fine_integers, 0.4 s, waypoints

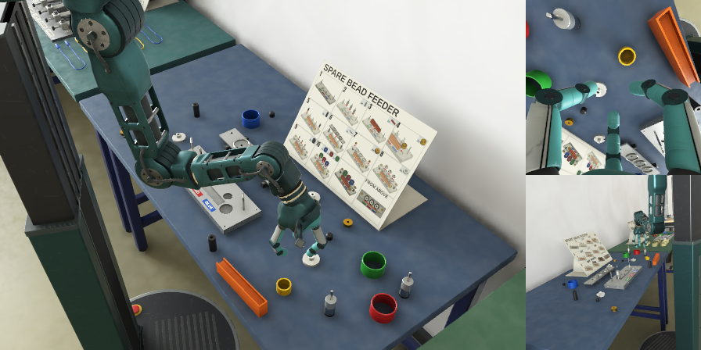R 402 -181 122, 0 1 -100, -73 68 1, 51, tips 0 -34 152, 29 17 152, -29 17 152. Base. Camera 187 -930 1078, 13 72 -69, 98 -20 -1
40218,-18135,12227,-12538,28745,212,5080,0,-3382,15243,2909,1680,15224,-2916,1684,15247,0,0,0

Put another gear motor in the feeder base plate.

45319,-29736,11417,-9516,29958,-43,5053,0,-3316,15242,2897,1622,15290,-2869,1666,15242,4,0,2
